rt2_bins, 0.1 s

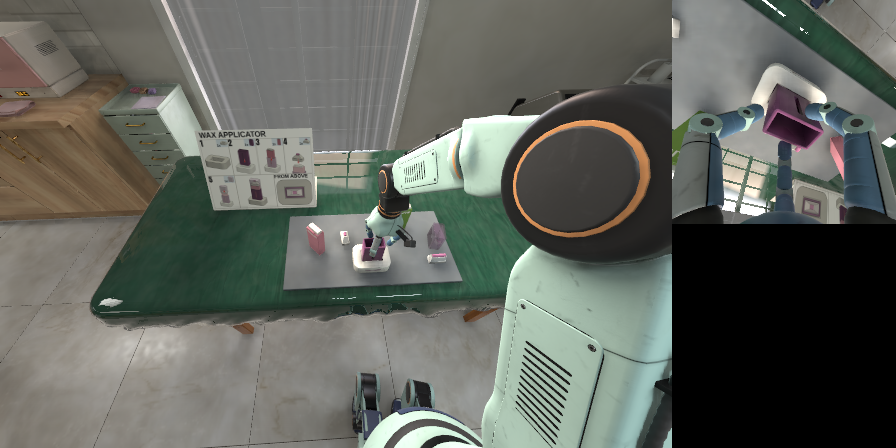R 432 140 888, 0 3 -100, -18 98 2, 54, tips 0 -34 146, 31 18 147, -30 18 147. Base. Camera 49 220 1464, 60 8 -79, 13 -99 0

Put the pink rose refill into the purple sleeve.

0 128 128 129 128 128 128 149 128 128 129 128 127 128 128 128 128 128 128 128
